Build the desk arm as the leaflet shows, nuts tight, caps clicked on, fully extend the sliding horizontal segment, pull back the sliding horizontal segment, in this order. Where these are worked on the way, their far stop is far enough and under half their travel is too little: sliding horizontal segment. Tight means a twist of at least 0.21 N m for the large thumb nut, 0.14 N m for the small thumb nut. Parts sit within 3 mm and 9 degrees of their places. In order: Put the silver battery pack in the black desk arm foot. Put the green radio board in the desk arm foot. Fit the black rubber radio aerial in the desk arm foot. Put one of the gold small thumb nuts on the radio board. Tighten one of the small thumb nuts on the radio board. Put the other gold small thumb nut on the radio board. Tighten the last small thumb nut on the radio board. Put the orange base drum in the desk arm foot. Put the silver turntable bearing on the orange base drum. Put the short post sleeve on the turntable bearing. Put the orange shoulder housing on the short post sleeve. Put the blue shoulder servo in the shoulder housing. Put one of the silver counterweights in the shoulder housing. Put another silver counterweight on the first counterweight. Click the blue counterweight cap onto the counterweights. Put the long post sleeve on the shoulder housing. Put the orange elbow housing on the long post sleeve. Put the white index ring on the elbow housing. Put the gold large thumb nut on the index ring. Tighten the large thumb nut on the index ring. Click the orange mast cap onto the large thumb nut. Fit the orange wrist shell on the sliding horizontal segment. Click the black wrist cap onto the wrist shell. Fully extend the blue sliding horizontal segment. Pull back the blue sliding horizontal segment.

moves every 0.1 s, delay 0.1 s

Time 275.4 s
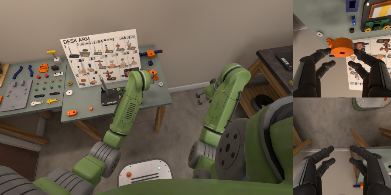C560 R576664342496598519401499483039t519472647i518528647m482527647r482473647e549634266 L489654373499576565400499499052t518534646i518466646m482477645r482522644e461636267

L466446493500484501500t500479495i500529492m500514496r500486496
L461450493500484501500t500482496i500525494m500504499r500496499
L455457493500485500500t500486498i500520496m500495503r500505503
L446468492499485500500t500489498i500516497m500489504r500511504
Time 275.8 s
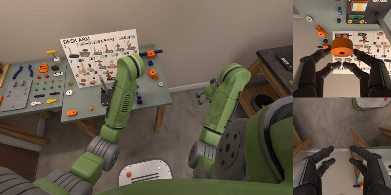C560 R576664342496598519401499483039t519472647i518528647m482527647r482473647e549634266 L474633370485576563402499478051t518533646i518466646m482490641r482509640e461631272

L441479491499486501500t500491499i500513498m500488504r500512504
L438490492499488501500t500493499i500511498m500490502r500510502
L441498493500490500500t500494499i500509499m500492501r500508501
L453506493500493500500m500496501r500504501
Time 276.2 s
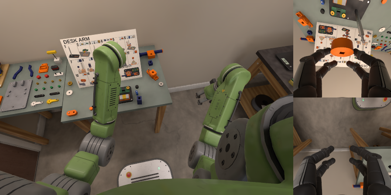C560 R576664342496598519401499483039t519472647i518528647m482527647r482473647e549634266 L451626367475576559408499462052t518534647i518465647m482477645r482522645e454630272

L468509494500496501500t500490499i500514498m500502500r500498500
L484506496500498501500t500486497i500520496m500509498r500491498
L494502498t500485497i500522495m500511497r500489497
Lt500487497i500520496m500506498r500494498
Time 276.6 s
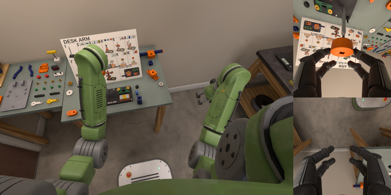C560 R576664342496598519401499483039t519472647i518528647m482527647r482473647e550634266 L439629365471576558410499457052t518533647i518465647m482480644r482519644e452631270

Lt500490498i500516497m500498501r500502501
Lt500492498i500513498m500493502r500507502
Lt500493498i500510498m500492502r500508502
Lt500494499i500509499m500493502r500507502
